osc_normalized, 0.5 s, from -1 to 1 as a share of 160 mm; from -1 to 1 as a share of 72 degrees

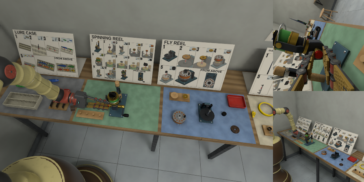R 431 -348 82, -28 -94 -20, -33 29 -90, 21. Base. Camera -58 -470 932, 54 -7 -84, -17 -99 -2

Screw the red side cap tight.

[-0.003, 0.002, -0.003, -0.178, -0.586, -0.130, 0.53, 0.000, 0.000, 0.000]
